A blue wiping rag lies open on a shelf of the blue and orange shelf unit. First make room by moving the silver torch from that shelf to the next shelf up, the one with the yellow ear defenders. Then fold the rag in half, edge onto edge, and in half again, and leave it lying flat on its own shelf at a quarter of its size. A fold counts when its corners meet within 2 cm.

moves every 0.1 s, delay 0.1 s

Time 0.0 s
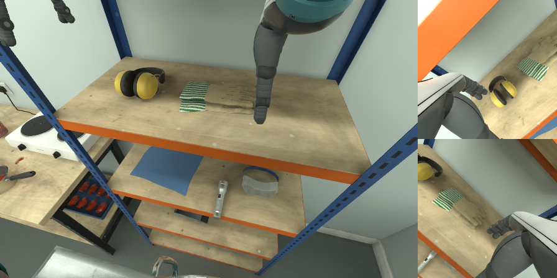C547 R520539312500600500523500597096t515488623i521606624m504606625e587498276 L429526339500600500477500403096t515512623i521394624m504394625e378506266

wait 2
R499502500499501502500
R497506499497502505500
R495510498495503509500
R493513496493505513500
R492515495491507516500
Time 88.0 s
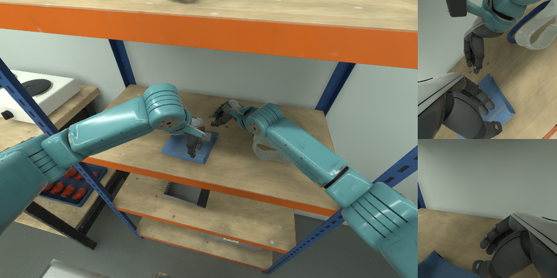C547 R505608374434572521523493597022t516528624i521566625m504565625e573580280 L490607338497599487470487405022t515472624i521435625m504434625e415576305

hold
hold
R500500500 L502508500
L502515500
L501517499
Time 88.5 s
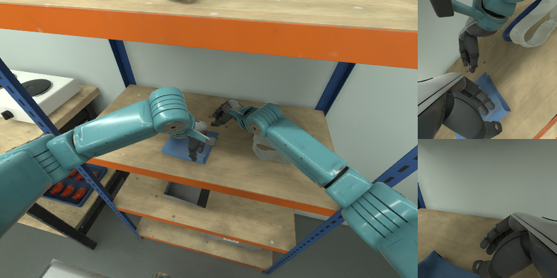C547 R505608374434572521523493597022t516528624i521566625m504565625e573580280 L491609338496599486470486406022t515472624i521435625m504434625e416577305

L500513499
L500509498
L500506497
L499504495
L498503494
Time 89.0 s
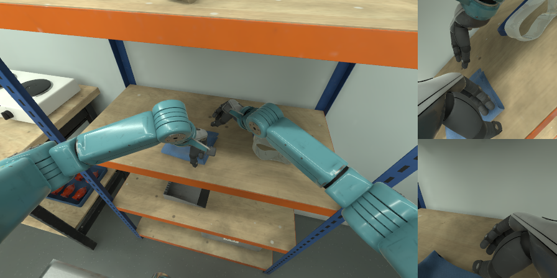C547 R505608374434572521523493597022t516528624i521566625m504565625e573580280 L491615337496599487470486406022t515472624i521435625m504434625e416580303

L498503494
L499504495
L499502497
hold
L500500500
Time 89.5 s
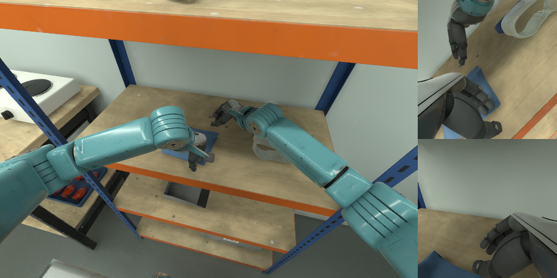C547 R505608374434572521523493597022t516528624i521566625m504565625e573580280 L490616334496599487470486406022t515472624i521435625m504434625e415581302

hold
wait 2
L500498500508501497500t500506500i500495500m500495500
L500496501515501495500t500511500i500489500m500489500
L499495501518502494500t500513500i500488500m500488500e484501489
L500496503518502494500e485501489
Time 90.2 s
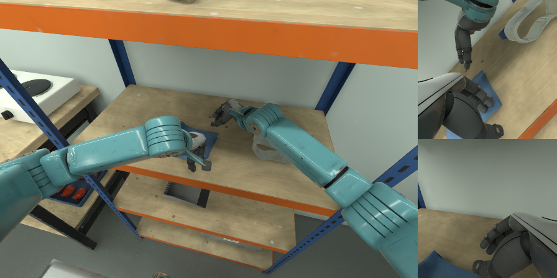C547 R505608374434572521523493597022t516528624i521566625m504565625e573580280 L491615335500600501469501405038t515479625i521427626m504427625e412582300

L501500510514502495500
L502504516509501497500
L502508517
L503510512
L502510507498500500500
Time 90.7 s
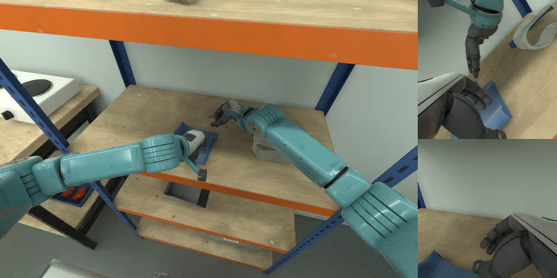C547 R505608374434572521523493597022t516528624i521566625m504565625e573580280 L492617342506598518467519407049t515486625i521421626m504421625e408583297

L501509504
L500506503499500500500
hold
hold
Lt501499500
L499502500t501496500i500503500m500503500
